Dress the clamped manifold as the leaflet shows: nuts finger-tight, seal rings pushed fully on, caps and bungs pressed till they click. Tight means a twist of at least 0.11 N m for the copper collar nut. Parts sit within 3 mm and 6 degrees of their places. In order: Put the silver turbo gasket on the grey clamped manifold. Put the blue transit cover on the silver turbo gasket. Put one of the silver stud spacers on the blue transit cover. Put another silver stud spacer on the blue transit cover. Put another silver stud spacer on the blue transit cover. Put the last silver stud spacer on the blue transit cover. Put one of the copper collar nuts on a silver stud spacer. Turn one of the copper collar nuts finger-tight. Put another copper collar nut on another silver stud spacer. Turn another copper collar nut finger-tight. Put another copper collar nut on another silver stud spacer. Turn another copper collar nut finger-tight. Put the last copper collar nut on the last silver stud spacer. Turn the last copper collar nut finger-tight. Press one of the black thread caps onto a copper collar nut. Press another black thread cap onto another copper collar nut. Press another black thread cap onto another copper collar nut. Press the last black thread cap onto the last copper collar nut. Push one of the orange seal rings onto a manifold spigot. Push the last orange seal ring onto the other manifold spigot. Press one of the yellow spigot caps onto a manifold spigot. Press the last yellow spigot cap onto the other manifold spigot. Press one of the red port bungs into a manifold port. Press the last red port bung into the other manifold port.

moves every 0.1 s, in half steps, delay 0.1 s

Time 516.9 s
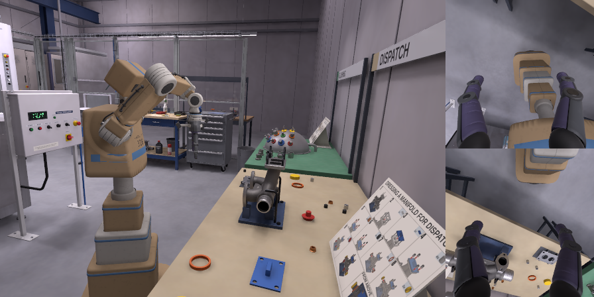C512 R469573552500600500482500598126t500426646i500574647e441494505 L459577638500600500518500402126t500575646i500426647e415496673

R497498500 L497498500
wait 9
R497492500e510504502 L497492500
R497480500e520504499 L497480500e507492502
R496464501e526496500 L497464500e511482504
R496452501e524486501 L497452500e510472502
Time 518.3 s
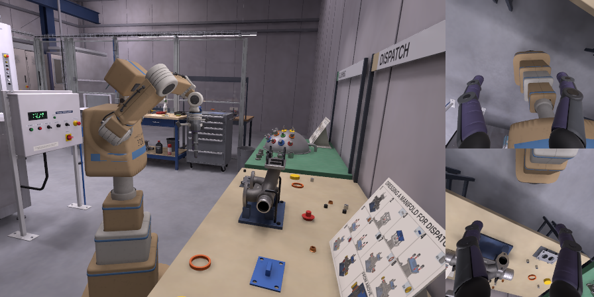C512 R469571552500600500482500598126t500426646i500574647e442494504 L458575638500600500518500402126t500575646i500426647e415495673

R497444500e512472505 L497444500e506464498
R497448500e504462507 L496450501e506466498
R496454501e501458507 L497454500e507468499
R498460501e502460506 L497458500e509468498
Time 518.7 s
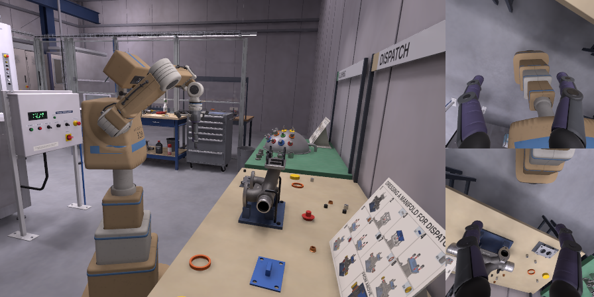C512 R469560552500600500482500598126t500426646i500574647e445488504 L458564638500600500518500402126t500575646i500426647e416488674

R498458501e501460504 L497458500e509468498
R497460500e503462503 L498460501e511472501
R497470500e506466501 L497470500e514478504
R497484500 L496486501e513494503
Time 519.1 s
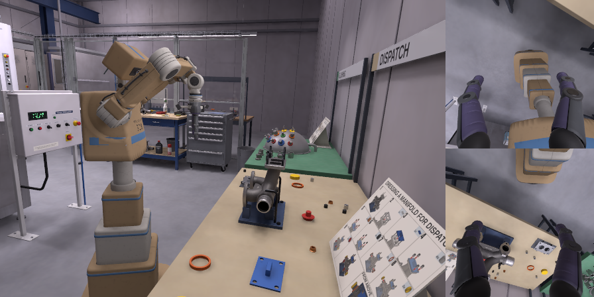C512 R469551552500600500482500598126t500426646i500574647e445479504 L459555638500600500518500402126t500575646i500426647e418481674

R497494500 Le508504501
hold
hold
hold
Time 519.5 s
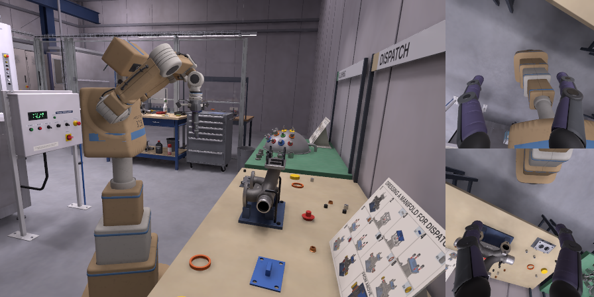C512 R469550552500600500482500598126t500426646i500574647e445477504 L459554638500600500518500402126t500575646i500426647e419480675

Rt500510500i500490500 L497488505500496500500t500489500i500511500
Rt500512500i500488500 L494482515500490500500t500488500i500512500e487486503
Rt500511500i500489500 L489478537500476500500t500489500i500511500e473476517
Rt500508499i500490499 L481474559500460500500t500492499i500510499e462472529
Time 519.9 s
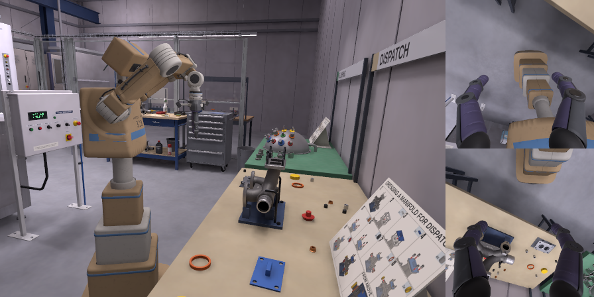C512 R469550552500600500482500598111t500436646i500563647e445477504 L458552641500600500524500403111t500564646i500437647e418478676

Rt500506500i500489500 L478472583500440500500t500494500i500511500e448468537
Rt500505500i500489500 L476474597502424499500t500494500i500511500e441468538
Rt500506500i500488500 L474476601502416499500t500494500i500512500e439470532
Rt500507500i500489497 L474476601500416500500t500493500i500512500e447482533
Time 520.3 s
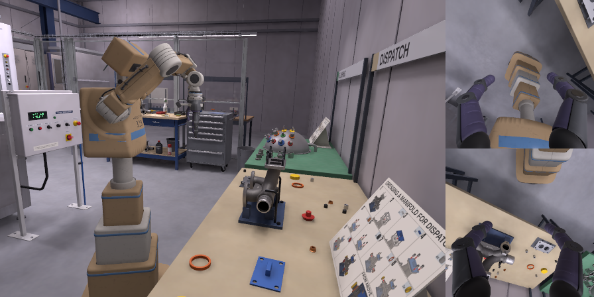C512 R469550552500600500482500598091t500443646i500551647e445477504 L454547659500600500566500425091t500556646i500449647e407472684

Rt500508500i500489493 L477480589500432500500t500493500i500512500e466496531
Rt500508500i500488486 L481484572501450502500t500492500i500512500
Rt500508498i500488487 L487490550503470500500t500492500i500512500
Rt500508495i500489491 L492492528503486500500t500492500i500512500
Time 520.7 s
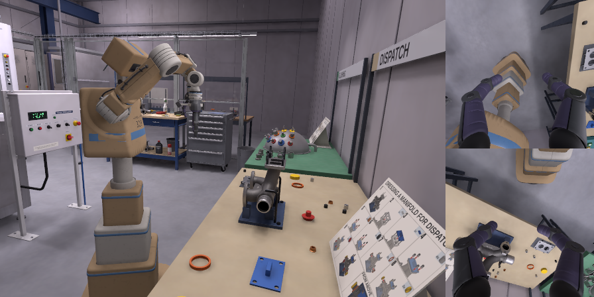C512 R469549553500600500482500598066t500453646i500535637e445477504 L450543677500600499593500463068t500547646i500463647e397470692

Rt500508491i500490496 L495494509t500492500i500511500
Rt500509488i500491498 Lt500489500i500505500
Rt500511488i500492499 Lt500488500i500504500
Rt500509493 Lt500488500
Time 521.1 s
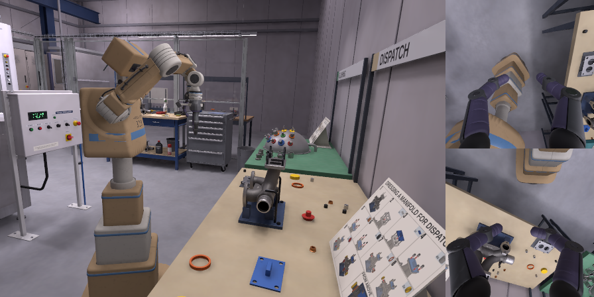C512 R469550553500600500482500598043t500465635i500524631e445477504 L449543680500600500594500466046t500536646i500473647e395470693

Rt500507497i500495500 Lt500494499i500513497
Rt500505499i500496500 Lt500496500i500501500
R496496498t500505499 L496496498
R495496497t500509500 L495496497
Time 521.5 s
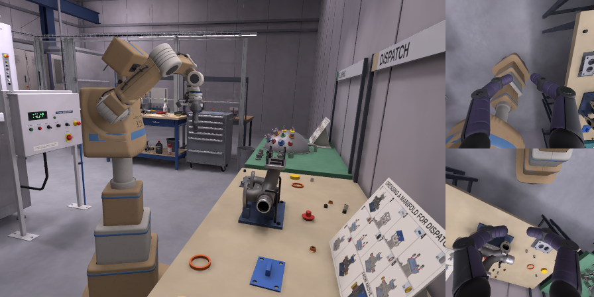C512 R469549553500600500482500598028t500474630i500518630e445477504 L449543680500600500594500466031t500527646i500479646e395470693

Rt500505500
Rt500504500
hold
Rt500501499i500495498
Ri500498499 B501500500
Rt500504498i500493497 B505501501
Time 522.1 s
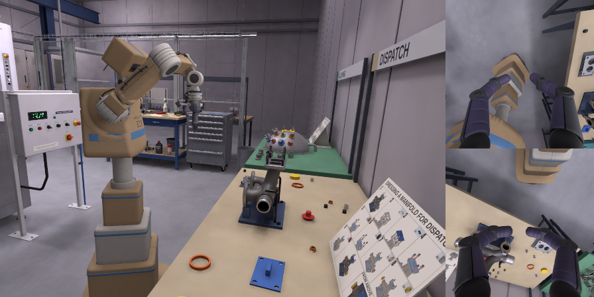C512 R469549552500600500482500598019t500481630i500517630e445477504 L449543680500600500594500466034t500526646i500475647e395470693

Rt500502501i500502501 B511502503
Rt500501501 B517504504
R501498502 B522505505
B528506507
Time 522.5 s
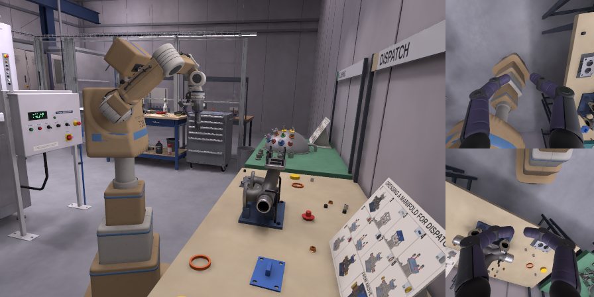C512 R473549554500600500481500598015t500483629i500515630e450477506 L452543681500600500594500467034t500526646i500475647e399470694

L497496500 B532507508
B536508508
B538508509
B541508510
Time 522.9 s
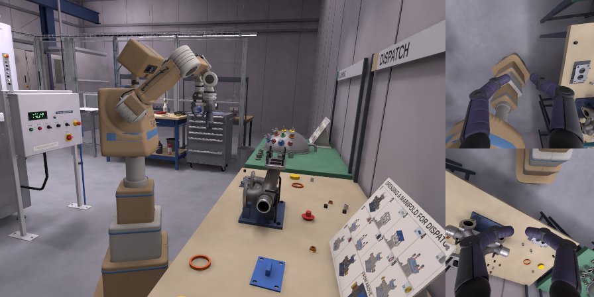C512 R487549563500600500479500598017t500483630i500516630e464477514 L463543689500600500595500469034t500526646i500475647e409470700

B544509510
B544510510
B543509511
B543509511
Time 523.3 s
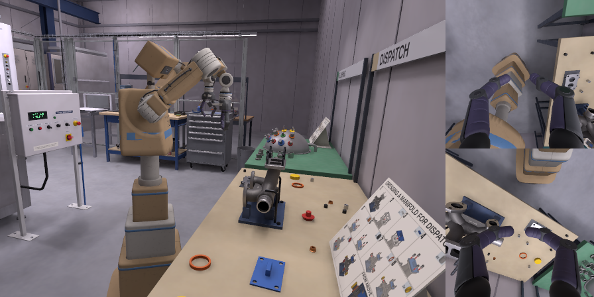C512 R505549573500600500476500597017t500483630i500516630e484477524 L478543699500600500596500472034t500526646i500475647e423470709

B542509510
B539508509
B537508508
B532507508
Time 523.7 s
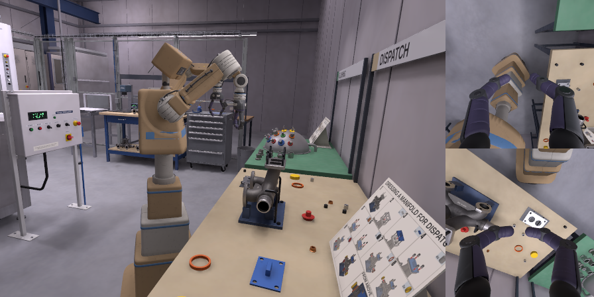C512 R522549585500600500473500596017t500483630i500516630e502477534 L491543710500600500597500475034t500526646i500475647e436470718

B528506507
B524505505
B518504504
B512503503
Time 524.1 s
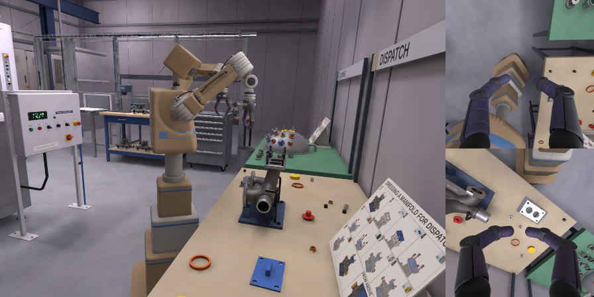C512 R534549593500600500471500596017t500483630i500516630e515476542 L500543717500600500597500477034t500526646i500475647e445470724

B506501502
hold
hold
hold
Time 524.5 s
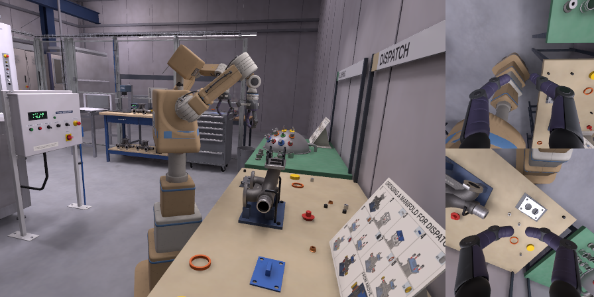C512 R537549595500600500470500595017t500483630i500516630e519476544 L502542719500600500597500477034t500526646i500475647e447470726

hold
hold
hold
hold
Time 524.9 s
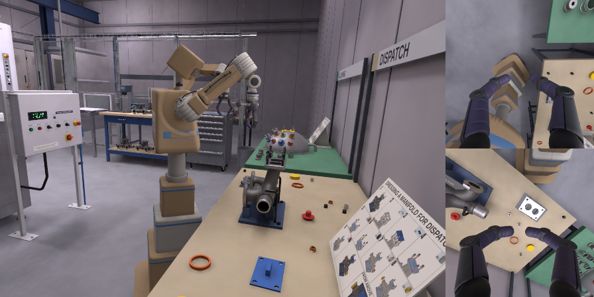C512 R537549595500600500470500595017t500483630i500516630e519477544 L502543719500600500597500477034t500526646i500475647e447470726

R498500501500496500500
R499508506500488500500e498496510
R502524512500476500500e496494514
R504540515500464500500e500498518
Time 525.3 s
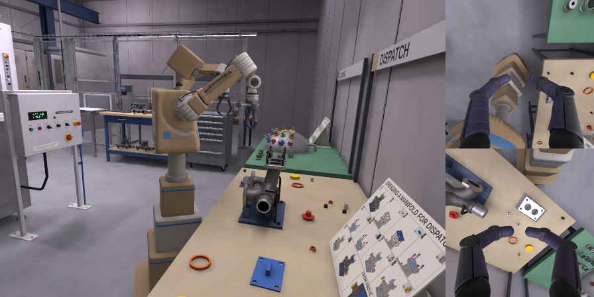C512 R537550596500600500466500594017t500483630i500516630e519476545 L502542719500600500597500477034t500526646i500475647e447470726

R504554517502448499500e509510521
R504562517502432499500
R505566519502422499500
R505566519503416500500
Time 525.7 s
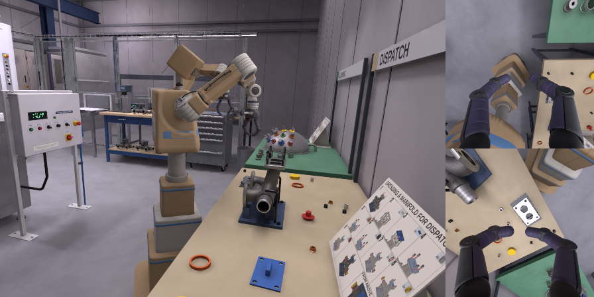C512 R538562600500600499433500575017t500483630i500516630e520478549 L502543719500600500597500477034t500526646i500475647e447470726

R502564519500414500500
R504560517502412499500
R504560517502410499500
R504560515502412499500
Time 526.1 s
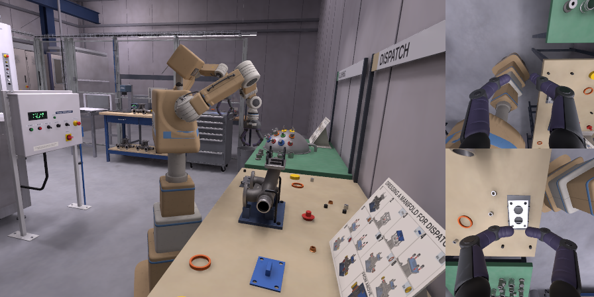C512 R540576604499600499402499519017t500483630i500516630e524484556 L502543719500600500597500477034t500526646i500475647e447470726

R503560516502412499500
R504562517502410499500
R504564517502410499500e515546531
R505566519502412499500e518556529
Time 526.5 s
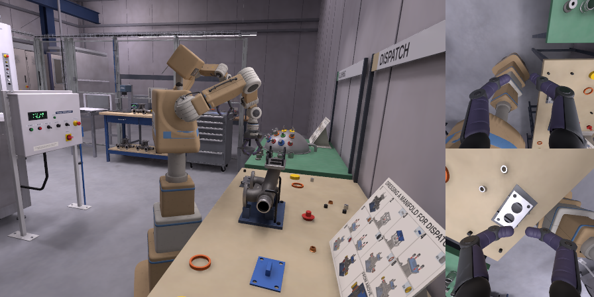C512 R541590608499600499411499455017t500483630i500516630e527491563 L502543719500600500597500477034t500526646i500475647e447470726

R505566516502418499500e517560527
R505562516502428499500e513558525
R504558515502440499500e511558522
R503548513502454499500e506550521
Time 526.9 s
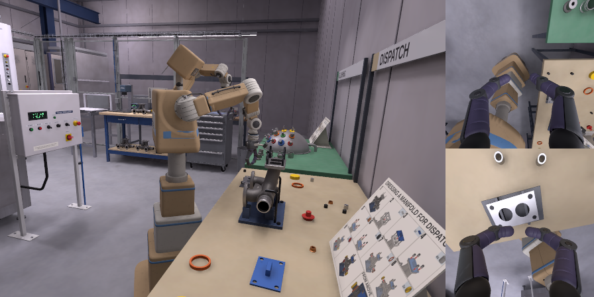C512 R543605613499600500454499411017t500483630i500516630e530503569 L502543719500600500597500477034t500526646i500475647e447470726

R500536510502470499500e504540515
R501522504502484499500e504530507
hold
hold
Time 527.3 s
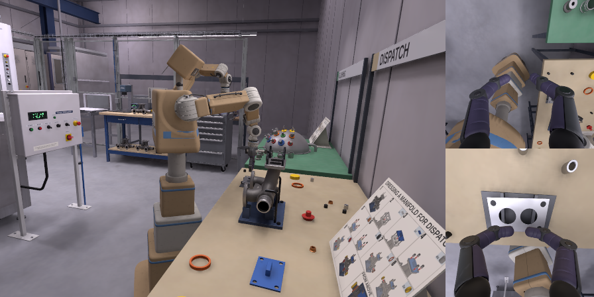C512 R543614616499600500477500403017t500483630i500516630e531511572 L502543719500600500597500477034t500526646i500475647e447470726

R497498497
hold
hold
R497502497
R497510497
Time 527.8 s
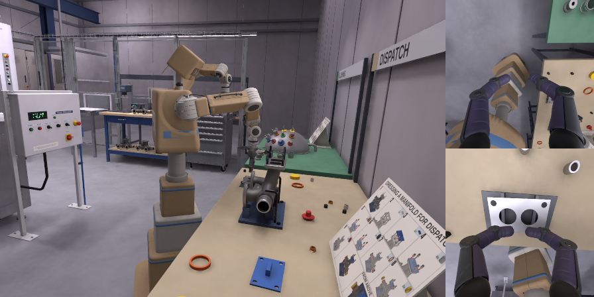C512 R544614616500600500477500403017t500483630i500516630e532512572 L502543719500600500597500477034t500526646i500475647e447470726

R499520498
R498528501500498500500
R498534501
R500536500e502542506
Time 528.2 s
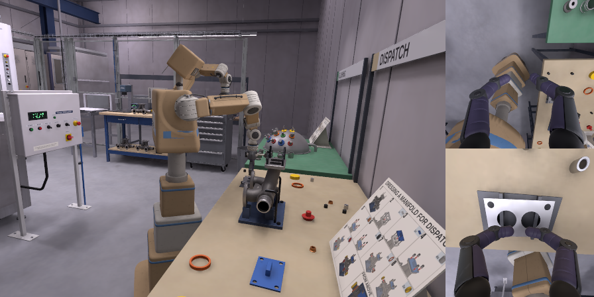C512 R543620616499600500478500403017t500483630i500516630e532515573 L502543719500600500597500477034t500526646i500475647e447470726

R499532498e501542502
R497524497t500505500i500496500
R497514497
R499506498i500495500
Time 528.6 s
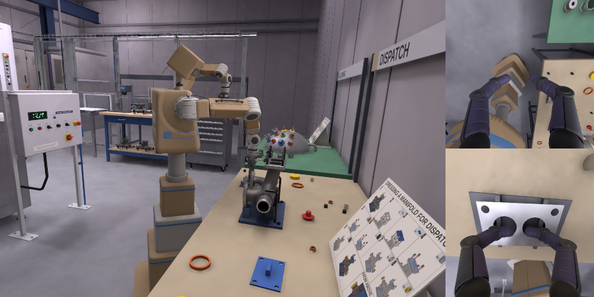C512 R544626616499600500478500403013t500485630i500515630e532522574 L502543719500600500597500477034t500526646i500475647e447470726

Rt500503500i500495500
Rt500503500i500495500
R497498497t500503500i500495500
Rt500503500i500501500
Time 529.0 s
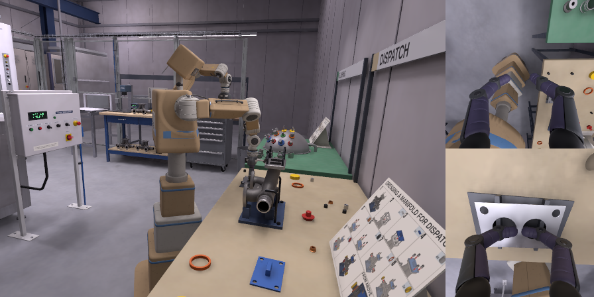C512 R544627616500600500478500403004t500489630i500510631e532523574 L502543719500600500597500477034t500526646i500475647e447470726

Rt500501498i500496497
Rt500504497i500492495
Rt500506495i500487492
Ri500488493
R497496497i500487493
R496492498
R497480500
R499466498
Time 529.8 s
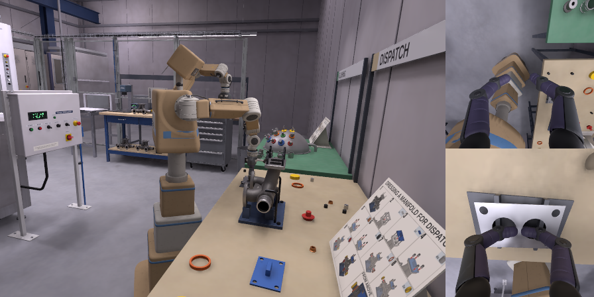C512 R543627616500600500478500402004t500489630i500510631e532523574 L502543719500600500597500477034t500526646i500475647e447470726

R496446495500498500500
R490422498500496500500
R487404500500492500500
R483394501500488500500
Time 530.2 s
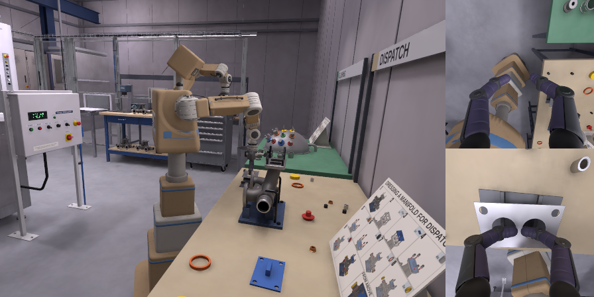C512 R543616616500600500479500402004t500489630i500509631e532515572 L502543719500600500597500477034t500526646i500475647e447470726

R478388502500484500500
R477384501498482501500
R476386499498482501500
R477390501498482501500
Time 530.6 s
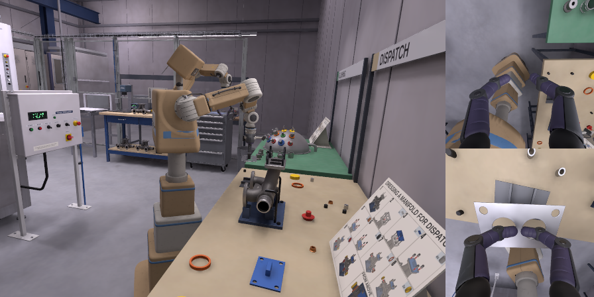C512 R539592617501600500490501400004t500489630i500509631e529499568 L502543719500600500597500477034t500526646i500475647e447470726

R476386502498480501500e462426495
R476386502500480503500
R474384500500482503500
R476386502498484501500e443428503
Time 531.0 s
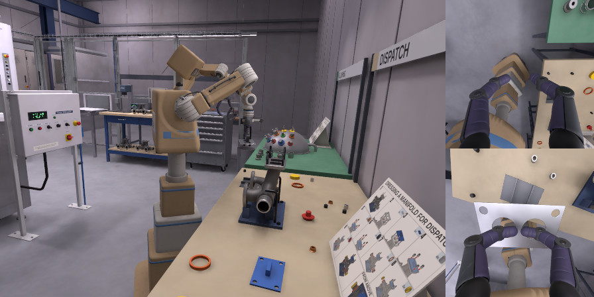C512 R534569618501600500504500400004t500489630i500509631e522483565 L502543719500600500597500477034t500526646i500475647e447470726

R478396502500486500500e439434508
R480412501500488500500e449452508
R484434500e459468510
R489456499498496501500e470480511
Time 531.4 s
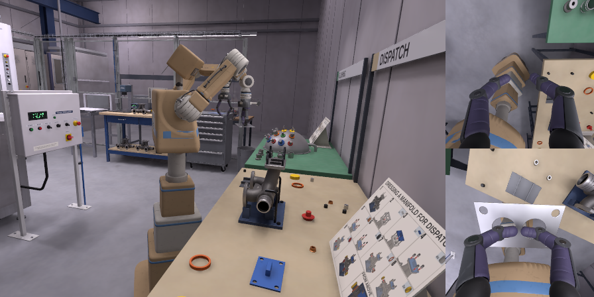C512 R530547618501600500515500401004t500489630i500509631e510470565 L502543719500600500597500477034t500526646i500475647e447470726

R495476497e484488508
R497490497e494496505
Re498500504
hold
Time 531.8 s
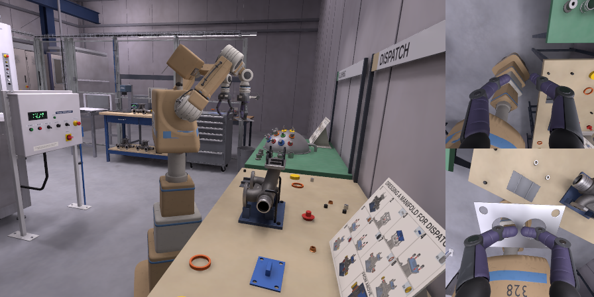C512 R529541619500600500517500401004t500489630i500509631e506466566 L502543719500600500597500477034t500526646i500475647e447470726

hold
hold
hold
R499498496
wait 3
B502498496
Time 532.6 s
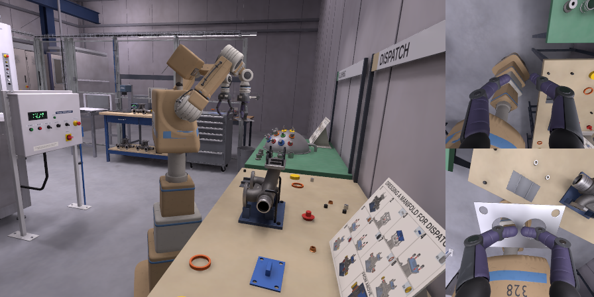C512 R529541618500600500517500401004t500489630i500509631e506466566 L502543719500600500597500477034t500526646i500475647e447470726

B506492485
B512484470
B519475455
B523468443
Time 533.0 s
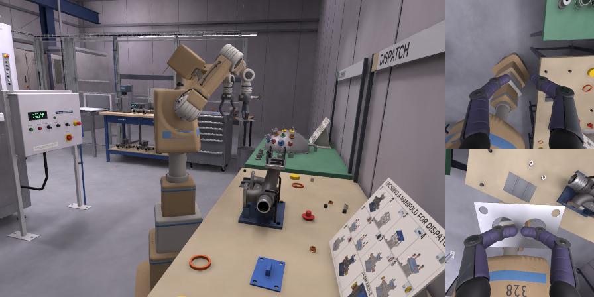C512 R532541612501600499512499401004t500489630i500509631e507466560 L510543714500600500596500473034t500526646i500475647e456470722

B526464436
B528461431
B528461430
B526463434
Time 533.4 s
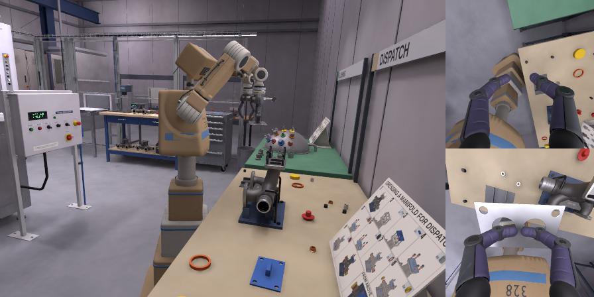C512 R545541582500600500493500400004t500489630i500509631e510466536 L542543686500600500590500455034t500526646i500475647e490469705

B523468442
B519474453
B513483468
B506492485
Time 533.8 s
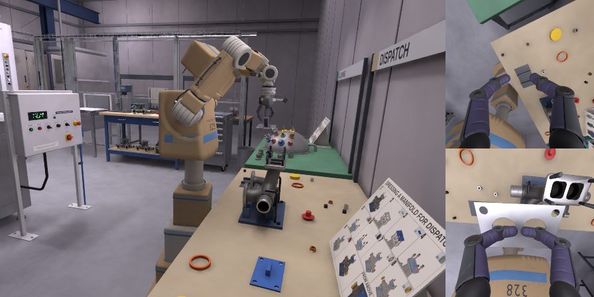C512 R551541553500600500476500403004t500489630i500509631e508466514 L566542656500600501580500441034t500526646i500475647e518470684

hold
hold
hold
hold
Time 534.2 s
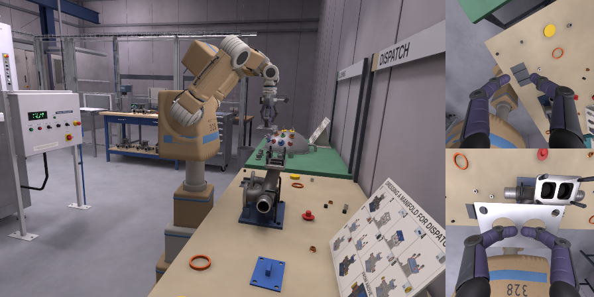C512 R550541549500600499474500404004t500489630i500509631e508466511 L569542652500600500579500438034t500526646i500475647e522470681

hold
hold
hold
R497510503
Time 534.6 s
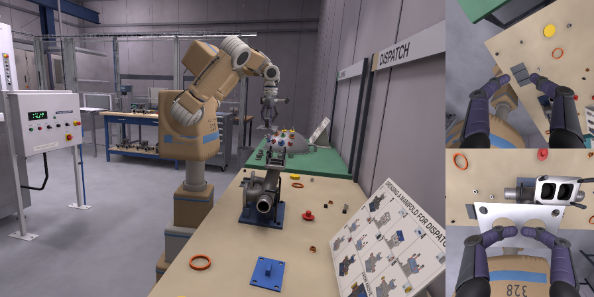C512 R551541549500600500474500404004t500489630i500509631e508466511 L569543651500600500579500438034t500526646i500475647e522470680

R498522504
R498528504
R498528501
R497516500
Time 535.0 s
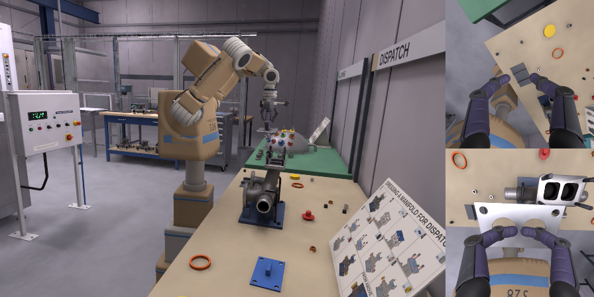C512 R551545550500600499474499404004t500489630i500509631e510468510 L569543652500600500579500438034t500526646i500475647e522470681

hold
hold
hold
R498500488
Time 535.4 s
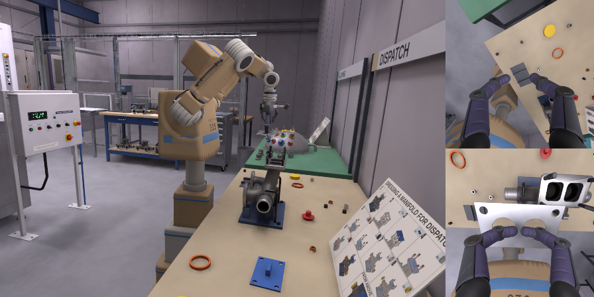C512 R551548550500600500474500404004t500489630i500509631e512469510 L569543652500600500579500438034t500526646i500475647e522470681

R503502475
R505504452
R508506434502500499500
R510506424
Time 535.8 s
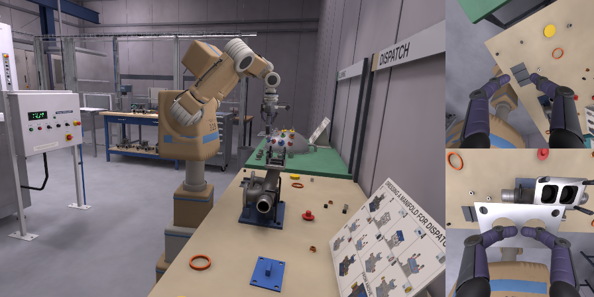C512 R552549545500600500474500404004t500489630i500509631e511470506 L569543652500600500579500438034t500526646i500475647e522470681

R509506420
R511508421500500500500
R510508424
R509514438
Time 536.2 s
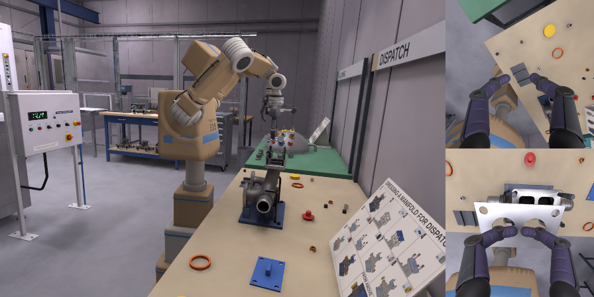C512 R555551529500600501474501404004t500489630i500509631e510471495 L569543651500600500579500438034t500526646i500475647e522470681

R504518458500500500500
R501522479
R498522494 L497498500
R496518501
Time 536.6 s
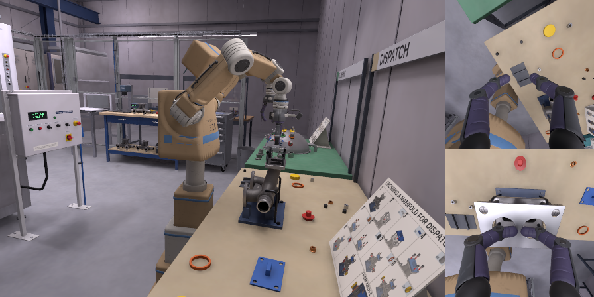C512 R557555519500600501474501404004t500489630i500509631e510474489 L569542651500600500579500438034t500526646i500475647e522470681

R497508503
R497502500
hold
hold
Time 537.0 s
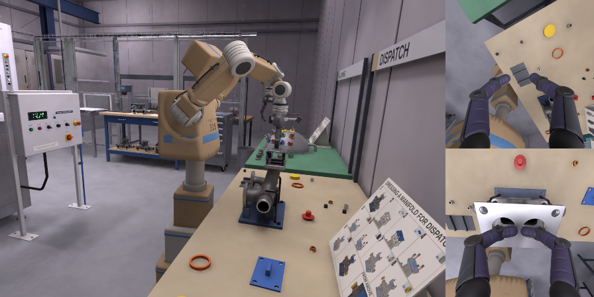C512 R557558519500600501474501404004t500489630i500509631e511475488 L569543651500600500579500438034t500526646i500475647e522470681

hold
R497498500
R496500501500498500500
R496502501
R496504501
R497506500
